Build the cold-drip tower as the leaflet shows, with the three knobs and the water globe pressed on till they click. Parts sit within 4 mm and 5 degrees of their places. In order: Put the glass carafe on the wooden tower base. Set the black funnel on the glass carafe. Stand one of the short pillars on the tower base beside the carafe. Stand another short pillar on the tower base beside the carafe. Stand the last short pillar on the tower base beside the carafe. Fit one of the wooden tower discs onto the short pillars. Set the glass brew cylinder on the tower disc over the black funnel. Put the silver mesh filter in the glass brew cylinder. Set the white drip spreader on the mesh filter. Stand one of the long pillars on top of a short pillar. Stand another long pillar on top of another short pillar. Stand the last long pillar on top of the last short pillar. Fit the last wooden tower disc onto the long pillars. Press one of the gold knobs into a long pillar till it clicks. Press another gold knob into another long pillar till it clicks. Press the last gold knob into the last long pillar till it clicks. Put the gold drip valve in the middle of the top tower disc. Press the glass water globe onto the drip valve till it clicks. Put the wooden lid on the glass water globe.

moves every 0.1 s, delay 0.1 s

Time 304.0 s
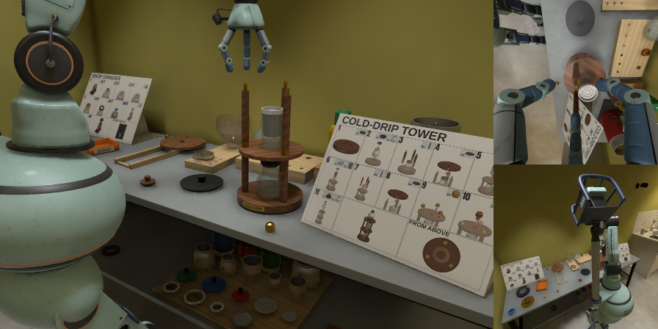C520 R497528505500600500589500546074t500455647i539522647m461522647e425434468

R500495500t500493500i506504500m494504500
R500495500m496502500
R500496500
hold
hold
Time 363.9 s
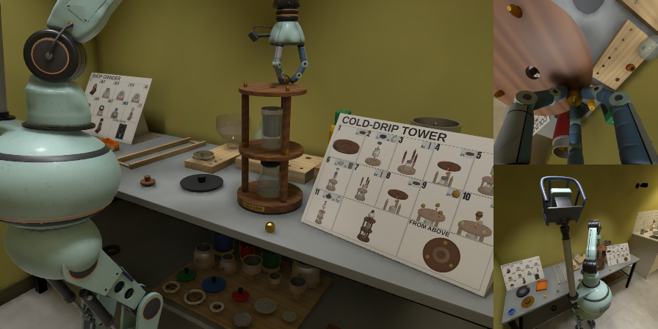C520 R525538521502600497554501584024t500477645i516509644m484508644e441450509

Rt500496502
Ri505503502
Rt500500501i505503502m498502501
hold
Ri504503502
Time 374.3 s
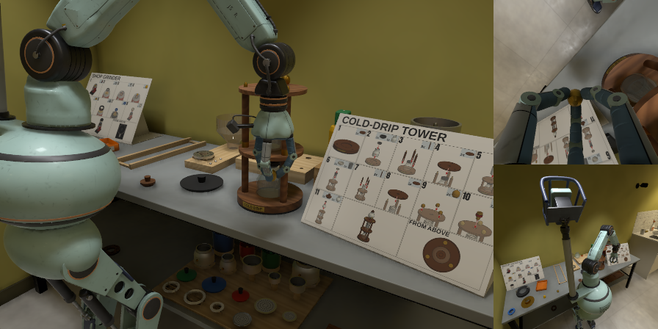C520 R513581457500600500534500594017t500482645i514508644m487508644e453460480

R502460500
R501459500
R500458499
R499458499
R500458500
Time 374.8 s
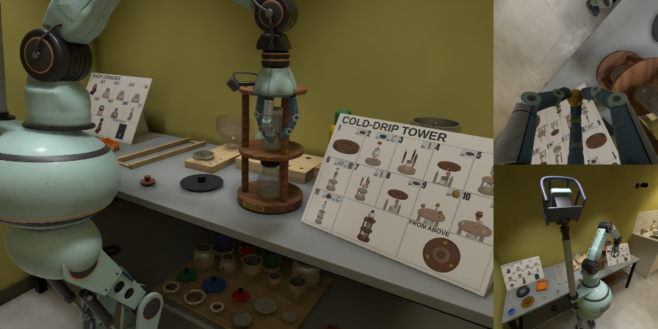C520 R513557457500600500534500594017t500482645i514508644m487508644e442449483

R500459501500501500500
R501459501500502500500
R501459502500506500500
R501461506500510500500i477485484m520486486
R504467516500513501500
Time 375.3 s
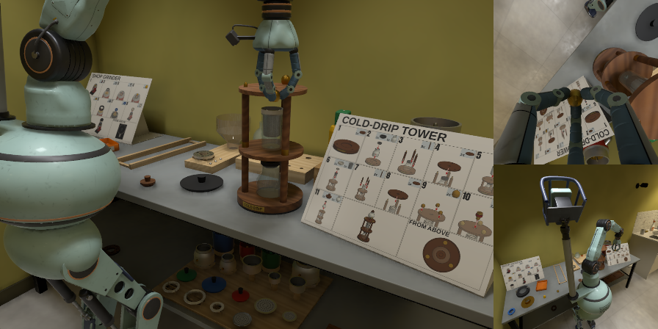C520 R513536458500600500538500593017t500482645i514508644m487508644e435444485

R508474527500514501500
R511485533500514500500
R512494534500514500500
R512499531501513500500
R511500529501512500500
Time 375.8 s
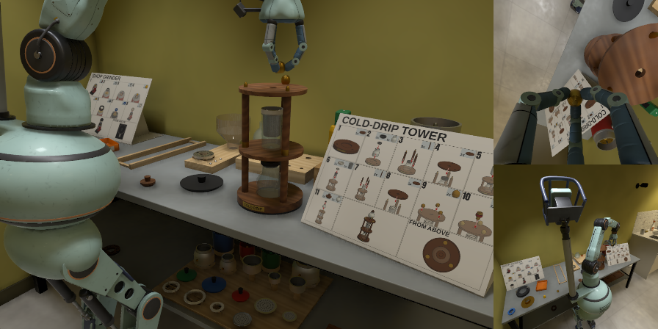C520 R517524471500600500560500580017t500482645i514508644m487508644e434443490

R509500525500510500500
R507502522500508500500
R507504519501506500500
R506506515501505500500
R505507512500504500500
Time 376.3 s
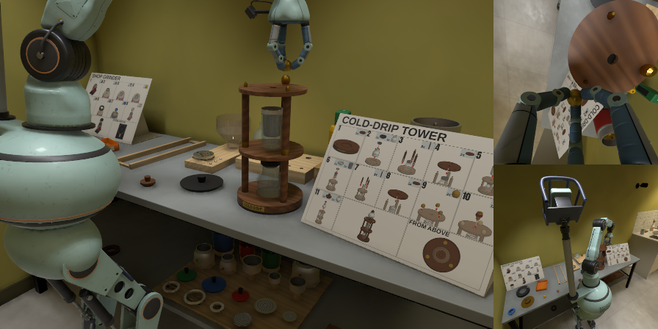C520 R522525485500600500573500568017t500482645i514508644m487508644e437445494

R503507508500503499500i478484484
R501507505501502499500
R500507503501502500500
R500507501
R500506501500501500500
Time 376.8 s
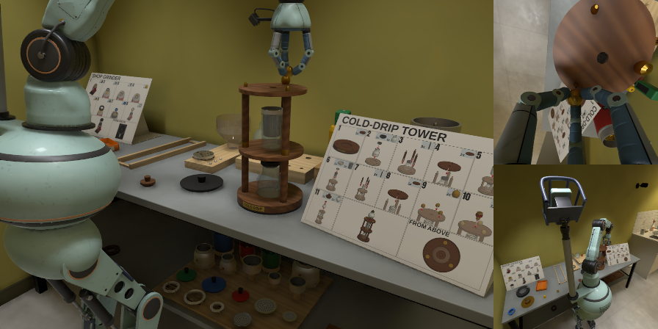C520 R523529489500600501577499564017t500482645i514508644m487508644e439446496

R500505500
R500505500500501500500
hold
hold
hold
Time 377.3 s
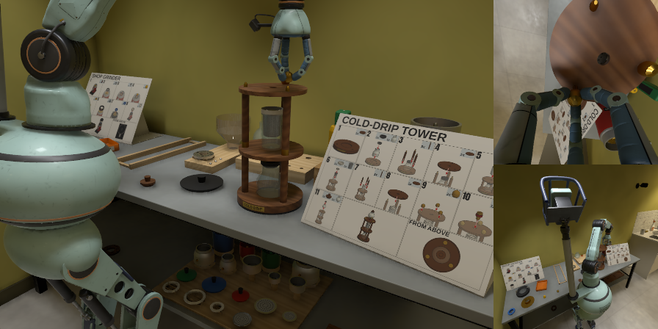C520 R523532489500600501578500562017t500482645i514508644m487508644e439447496

R500500500
R500502500
R500504501
R500504501
R500503500
R500504500
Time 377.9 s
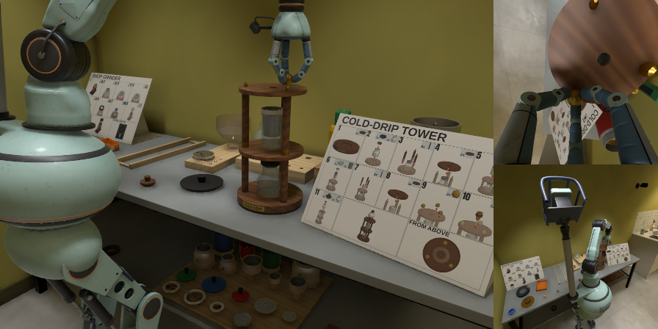C520 R523534489500600501578500562017t500482645i514508644m487508644e440447496

R500505500
R500504500
R500504500
R500505500
R500505500
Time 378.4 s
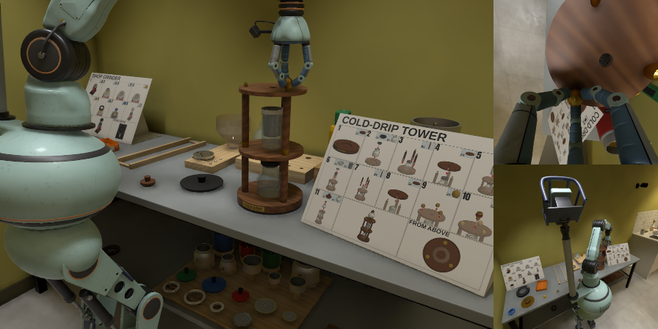C520 R523536489500600501578500562017t500482645i514508644m487508644e440447496

R500504500
R500503500
R500502500
hold
hold
R500502500
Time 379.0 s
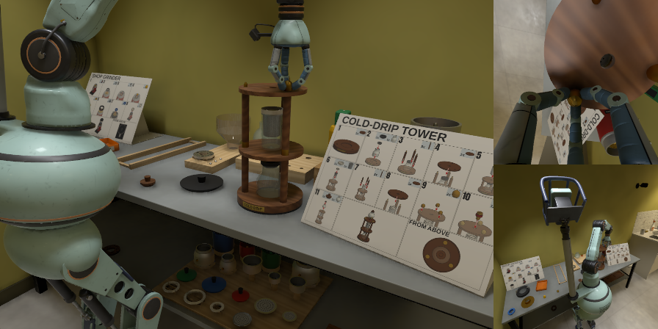C520 R523538489500600501578500562017t500482645i514508644m487508644e441448496

Rt501521488i478483484m519486486
R500502500
R500503500
hold
R500504500
R500505500
R500506500
R501507500
hold
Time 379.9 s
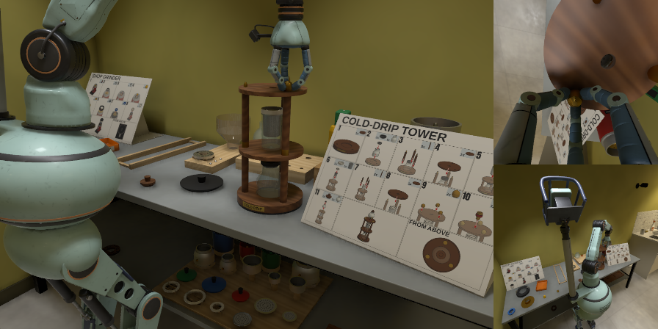C520 R523538489500600501578499562017t500482645i514508644m487507644e441448496

R500507500
R500508500
Rt501521489i479484485m518487488
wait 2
R500505500
R500503500
R501502500
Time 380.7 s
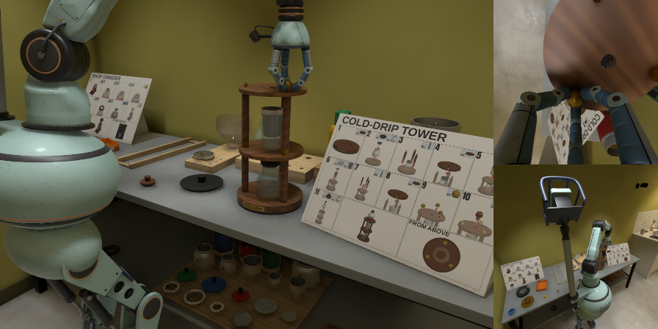C520 R523538489500600501578499562017t500482645i513508644m487508643e441448496

R501501500
R500500500
R500499500
R500498500t501522487
hold
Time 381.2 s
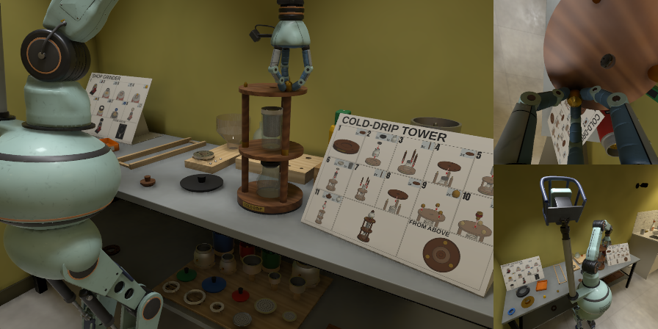C520 R523538489500600501578500562017t500482645i513508644m487508644e441448496

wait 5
Rt501522488i479483484m517486488
R499500500t501517491i484487489m513489491
Rt500506498i494495497m505496498
Rt500499500i501500500m499501500
Rt500497500i503501500m498502500
Rt500496500i504502500m496502500
Rt500491500i510506501m490505501
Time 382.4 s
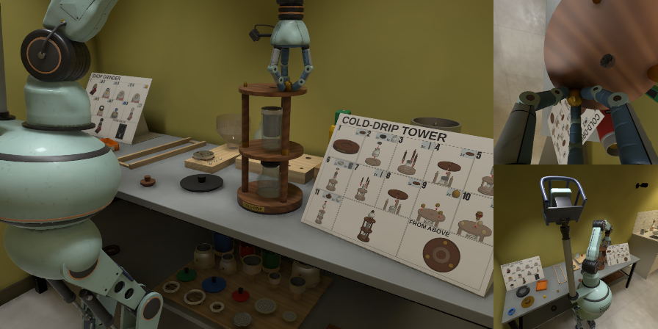C520 R523538489500600501578500562022t500479646i515509645m485509645e441448496

Rt500492501m490505502
hold
Ri503502501
hold
R500499500
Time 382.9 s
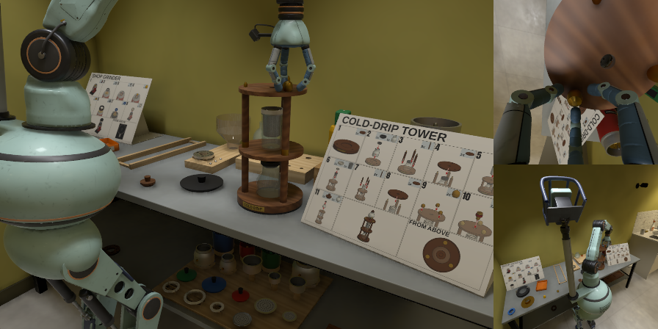C520 R523538489500600501578500562043t500470646i526515646m475514646e441448496

R500496500
R500493500
R501488500
R501484500
R500481500
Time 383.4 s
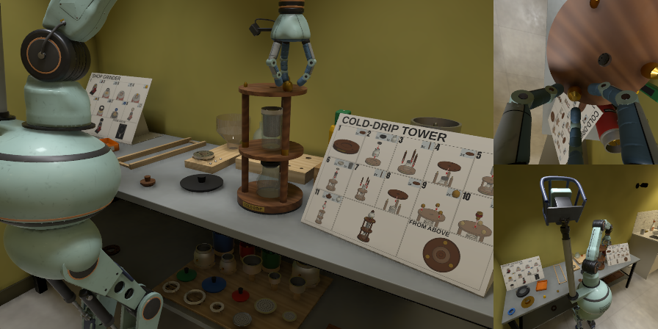C520 R523534489500600501578499562043t500470646i526515647m474514646e440447496

R499481501
R500484501
R500488500
R500493500
hold
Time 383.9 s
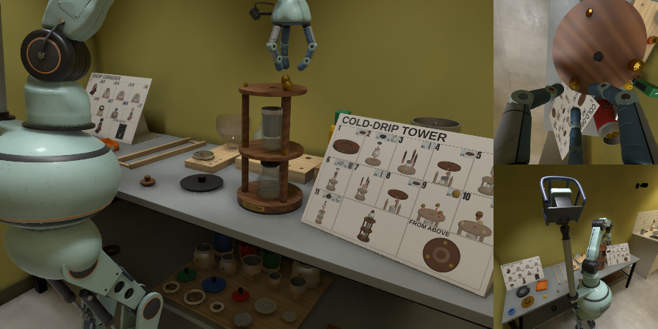C520 R523525490500600501578500562043t500470646i526515647m474514646e438446496

hold
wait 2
R499500500 B500499500
R497500501 B500497500
R496500502 B500495500
R496500503 B501494500
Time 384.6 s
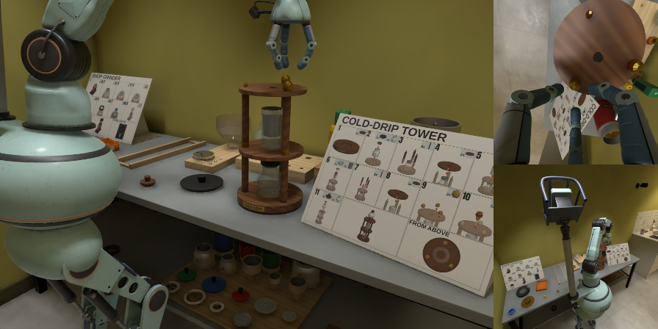C520 R523525490500600501578500562043t500470646i526515647m474514646e438445496

R494500504 B501493500
R492500505 B501492500
R491500505 B501490500
R490500505 B501489500
R490500505 B500488501
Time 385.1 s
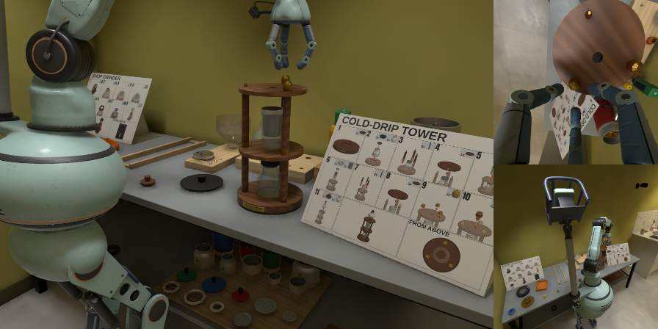C520 R523525490500600501578499562043t500470646i526515647m474514646e438443495

R489500506 B501487501
R487500507 B501486500
R488501507 B501485500
R487500507 B501485500
R486500507 B501484500
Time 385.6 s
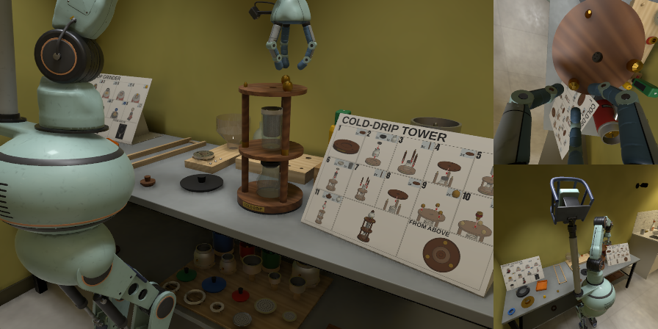C520 R523525490500600501578499562043t500470646i526515647m474514646e439439493

R485499508 B501483500
R486500508 B501483500
R486500508 B502484501
R485500508 B502484501
R485500509 B501484500
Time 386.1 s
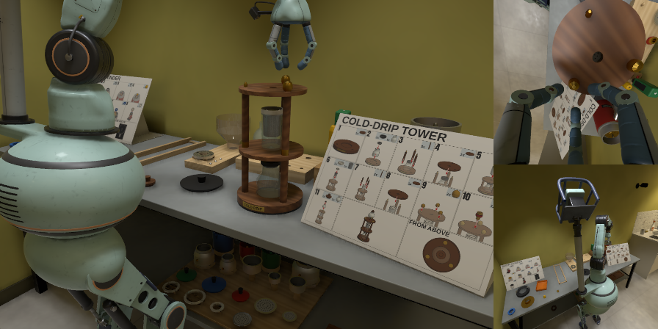C520 R523525490500600501578499562043t500470646i526515647m474514646e440436490

R486500508 B501484500
R486499507 B501484500
R487500507 B501485500
R488500507 B501486500
R488500506 B501487500
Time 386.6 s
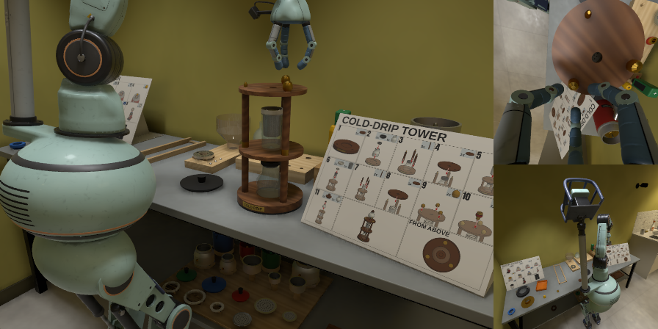C520 R523525490500600501578499562043t500470646i526515647m474514646e440434487

R488499506 B501487501
R490500505 B501488501
R492500505 B501490500
R492500505 B501491500
R493500504 B501492500
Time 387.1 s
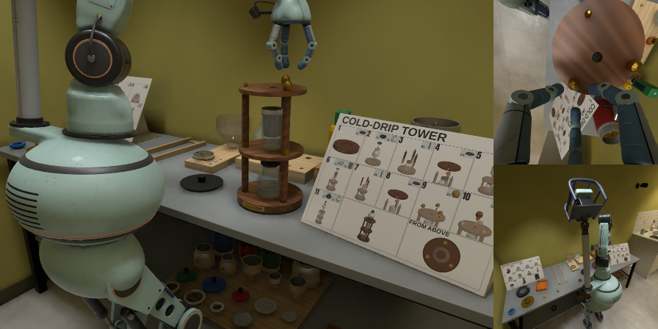C520 R523525490500600501578499563043t500470646i526515647m474514646e441432485

R494500503 B500493500
R496500502 B500495500
R496500502 B500496500
hold
hold
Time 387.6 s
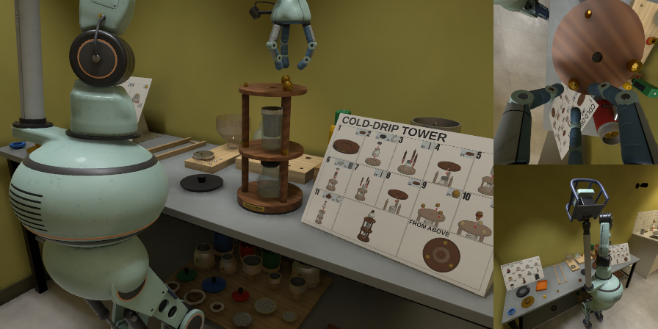C520 R523525490500600501578499563043t500470646i526515647m474514646e442432483

hold
R495500504
R491499509
R486499514
R481499519500499500500
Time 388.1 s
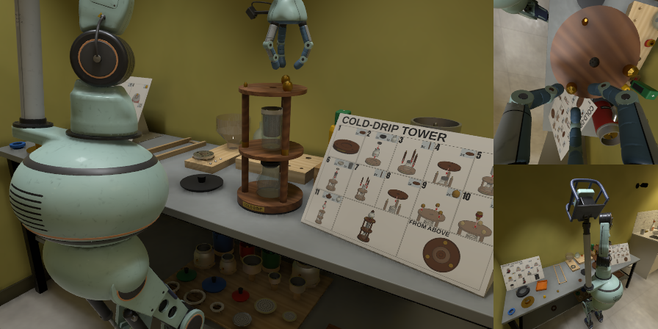C520 R520525493500600501578500563043t500470646i526515647m474514646e440431483

R476499524
R472499527500499500500
R468499530500498500500
R465498533
R464498534501498501500
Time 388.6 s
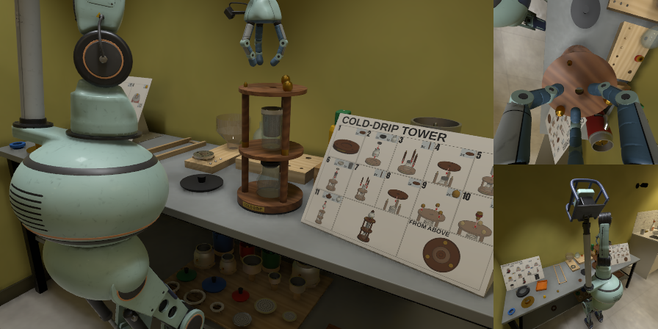C520 R506524507501600500576499565043t500470646i526515647m474514646e429429483

R464498533
R462500534501498501500
R461503534
R462505532501498501500
R462507531500497501500
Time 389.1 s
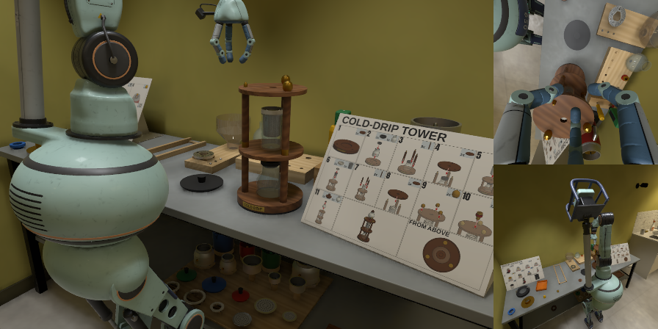C520 R485525525501600500574499567043t500470646i526515647m474514646e420428478

R462508530
R460509531501498501500
R460511530501497501500
R460514529501497501500
R461515527501498501500
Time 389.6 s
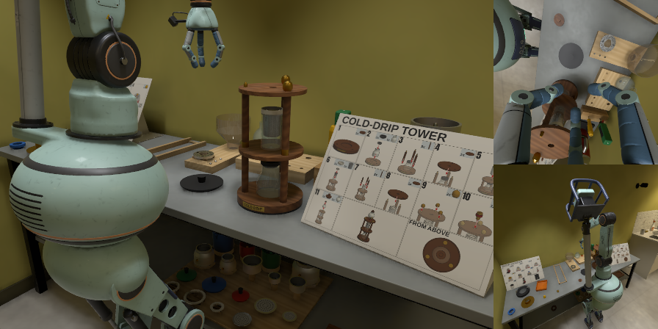C520 R463530541501600500571500570043t500470646i526515647m474514646e421428476

R462516527501498501500
R461516526501497501500
R459517524501497501500
R458519521501497501500
R458521519
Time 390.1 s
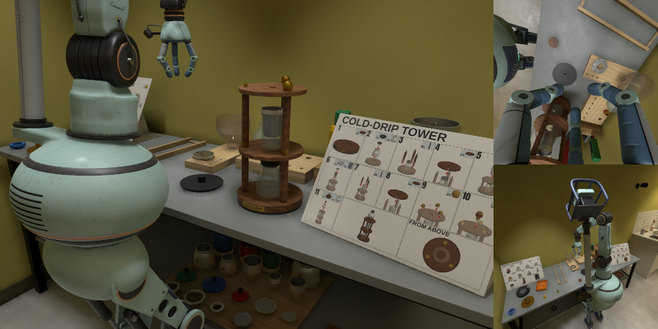C520 R439540556501600500567499574043t500470646i526515647m474514646e426429484

R458521517500498501500
R457522516500497502500
R457523513500497502500
R457525510501497501500
R455526508501497501500
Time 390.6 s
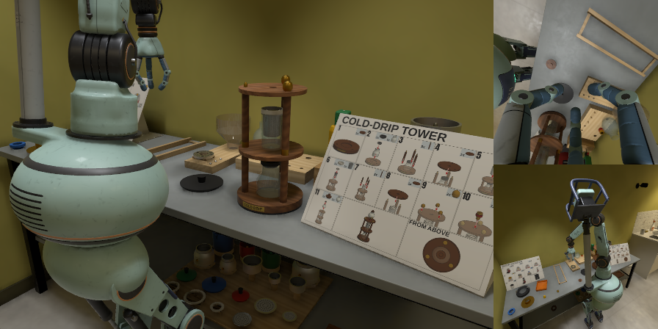C520 R418550563500600500564500577043t500470646i526515647m474514646e425431495

R455525506500498501500
R456526505500498501500
R457527505500498501500
R459527505500498501500
R459526505501497501500
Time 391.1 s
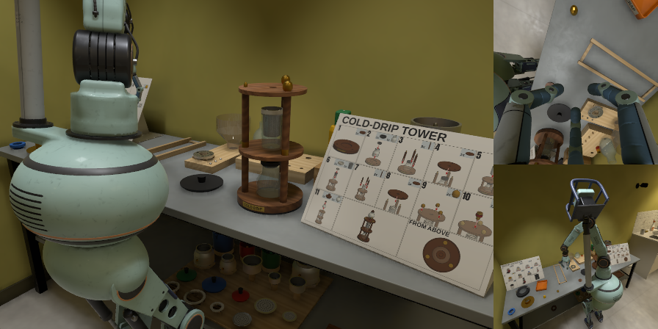C520 R392566566501600500560500580043t500470646i526515647m474514646e415438513

R458525504501497501500
R457525504500498501500
R458527505500498501500
R461527506
R465527504500498501500
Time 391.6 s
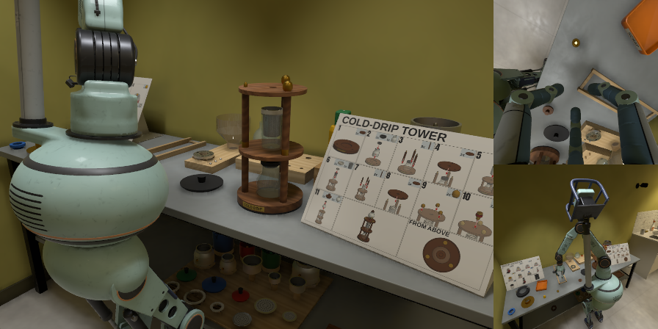C520 R370580568500600500557500582043t500470646i526515647m474514646e400448526

R469528502
R476527501
R481527501501499501500
R486526501
R489525501500499500500
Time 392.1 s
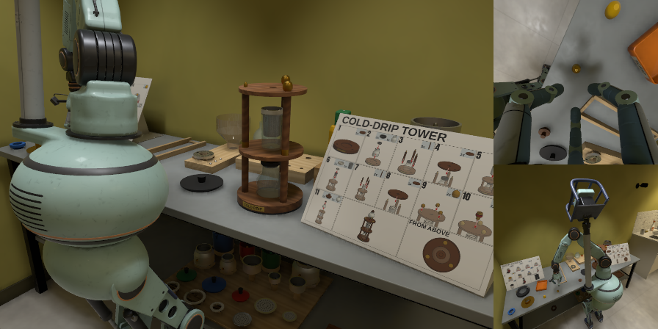C520 R358593569500600500555500583043t500470646i526515647m474514646e390457533

R492523501500499500500
R495521501
R498517501
R499514500
R500511499
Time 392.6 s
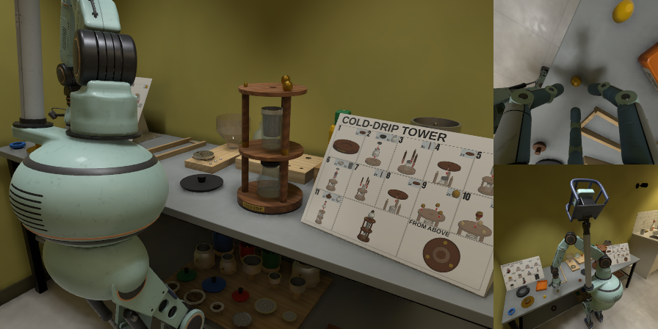C520 R355605569500600500555500584043t500470646i526515647m474514646e384467539

R500509499
R500507500
R500506500500499500500
R500506500
R500505500
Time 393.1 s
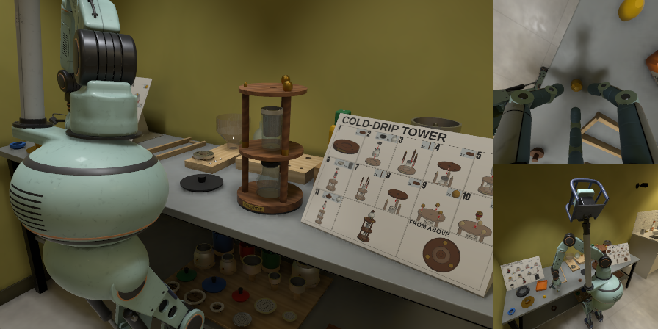C520 R355609569500600500554500584043t500470646i526515647m474514646e383469540

R500503500
hold
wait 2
R500501500
R500503501
R500504501t500501500m501500500
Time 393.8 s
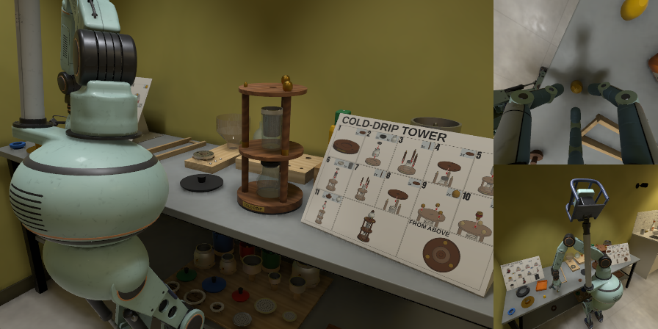C520 R354611569500600500554500584043t500470646i526515647m474514646e383470541

R501505500
R501506500
R500506500t500501499i497498499m502499499
R500506500t500506498i492495497m508496497
R500506500t500501500i497498499m502499499
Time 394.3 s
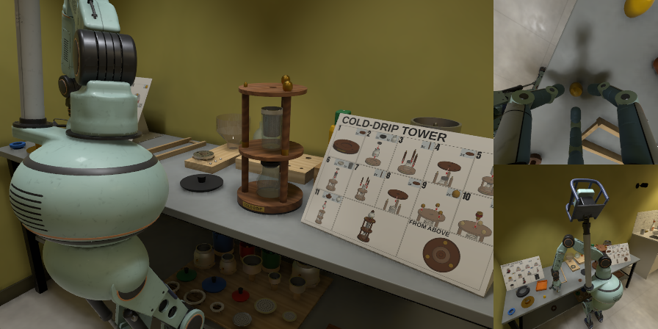C520 R355614569500600500554500584040t500472646i524514646m476514646e382473542

R501505500t500499501i501501501m499501501
R500505500i503502502
R500505500t500499501
R500505500m499500501
R500505501
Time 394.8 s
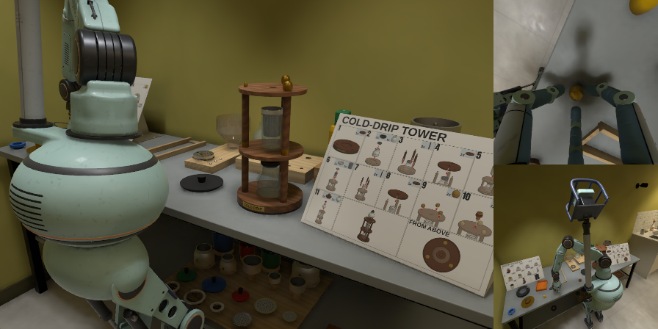C520 R355617569500600500554500584039t500472647i524514647m476514646e381475544

R499505501t500501500
R500505500
R500504500
hold
hold
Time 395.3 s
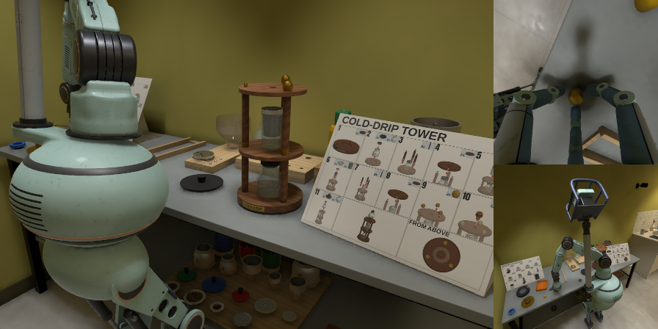C520 R355619569500600500554500584039t500473647i524514647m476514647e381477544

hold
Rt500503499i496498499m504498499
R500499500t500509497i489494496m511494496
Rt500510500i491495500m509495500
hold
Rt500503499i495497498m505497498
Rt500509494i486492491m513492491
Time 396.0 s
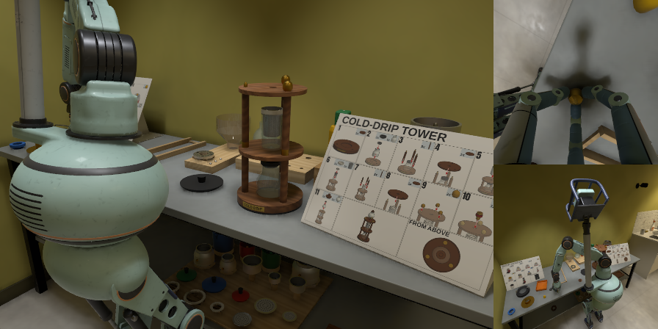C520 R355618570500600500554500584022t500481647i516510647m484510647e381477544

Rt500514491i480488486m519489486
R500500500i482489488m518490488
Rt500512494i486491491m514493492
Rt500511494
hold
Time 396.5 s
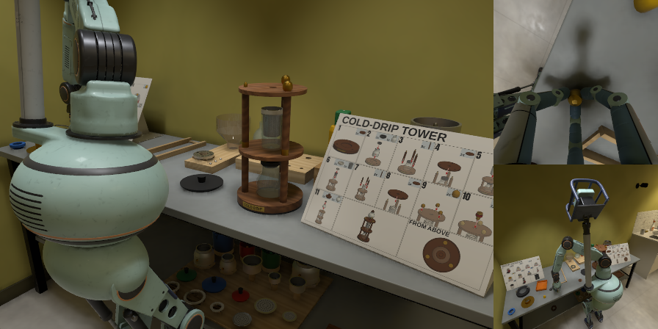C520 R355619569500600500554500584019t500481645i515508645m486508644e381477544

hold
hold
hold
R499494500
R500487500
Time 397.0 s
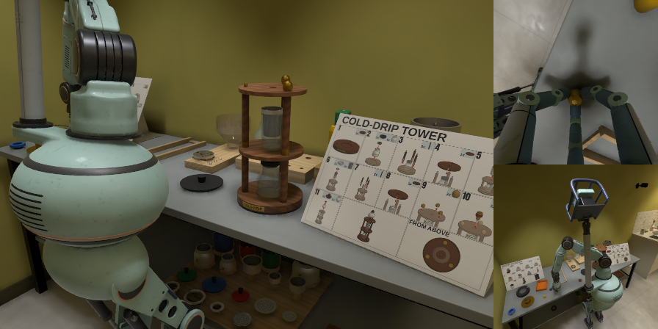C520 R354618570500600500554500584019t500481644i515508644m486508644e381476544

R501480499
R504475499
R508469499
R512464499t500513494i485491490m514493492
R518461499t500515493i482489488m517491490
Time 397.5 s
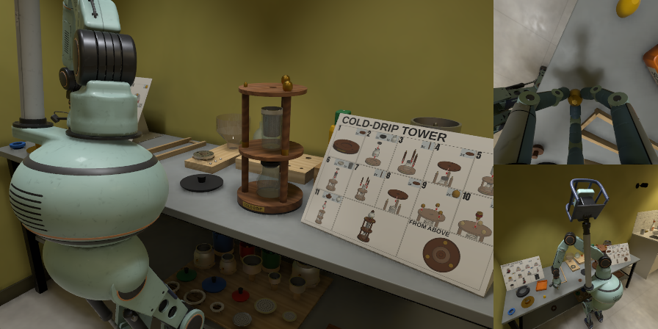C520 R357605569500600500554500584019t500481644i515508644m486508644e385467540

R524462500t500517491i480488486m520490488
R529465500t500518490i479487485m521489486
R534467499
R536468499500501500500
R537469498
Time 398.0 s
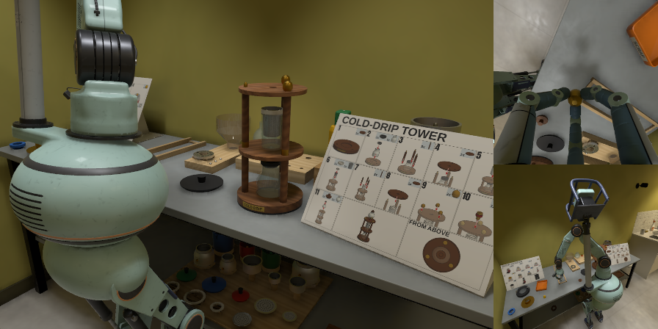C520 R372585569499600500554500584018t500482644i514508644m486508644e398451530

R537469499499502499500
R537469499499503499500
R537469499500503499500
R537470498500503499500
R536472496499504499500
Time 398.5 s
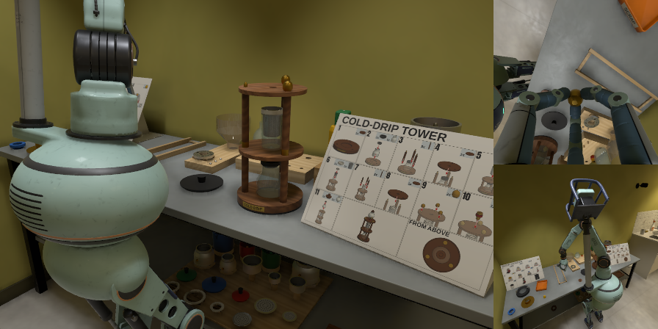C520 R392568568499600501558500582018t500482644i514508644m486508644e413440517

R537472494499504500500
R537473491500504500500
R538474489500504499500
R538475486499504499500
R539475484499505499500
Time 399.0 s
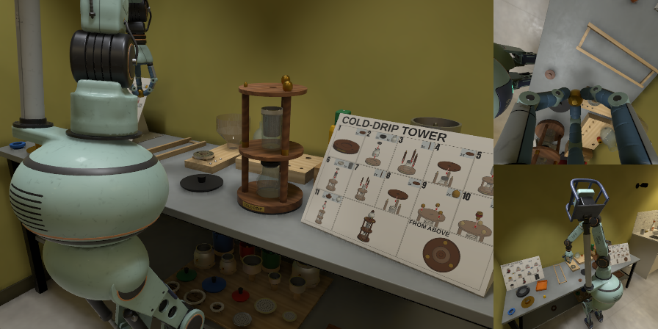C520 R413553564499600501564500577018t500482644i514508644m486507644e423433501

R538477484500505499500
R537479483500505499500
R537480482499505499500
R538479483499504499500
R538478483499504499500
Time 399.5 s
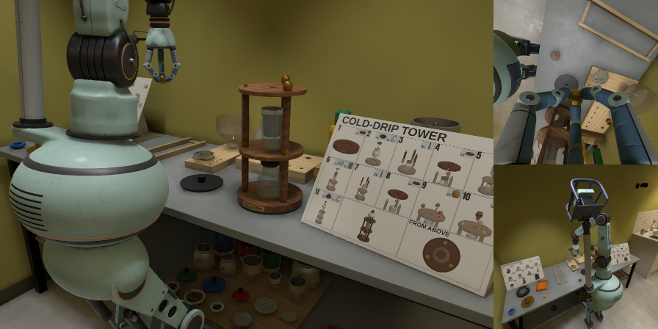C520 R434541554499600500570500571018t500482644i514508644m486507644e425429484

R538478483500505499500
R539478482500505499500
R539479481499505499500
R539482480499505499500
R539486479499504499500
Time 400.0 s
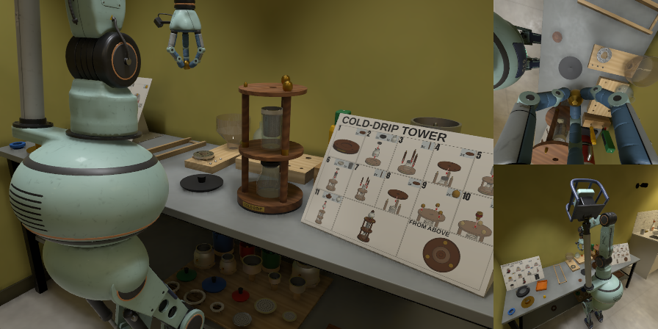C520 R457528543499600501577500564018t500482644i514508644m486507644e421428473

R539489475499504499500
R539491473499504499500
R536494471499504499500
R534498470499504499500
R532500470499503499500
